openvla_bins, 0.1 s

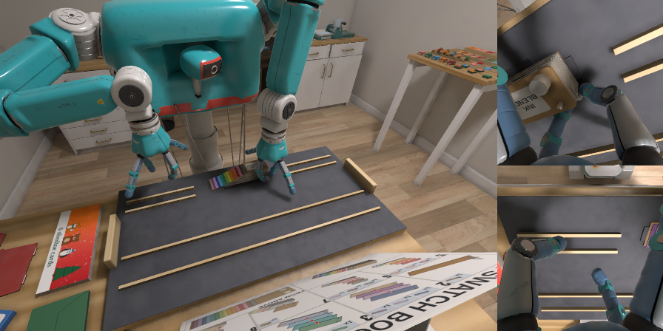R -218 16 584, 1 76 65, 89 29 -34, 45, tips 0 -29 123, 96 0 108, 0 29 123, -96 0 108. L 58 27 673, -3 77 64, 80 -36 47, 11, tips 0 8 124, 103 0 102, 0 -17 126, -95 0 108. Base. Camera 495, -1 -76 -65

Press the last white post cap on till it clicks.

128 128 128 128 128 128 92 128 128 128 128 128 128 128 128 128 128 128 128 128 129 128 128 128 128 18 128 128 128 128 128 128 128 128 128 128 128 128 128 128 128
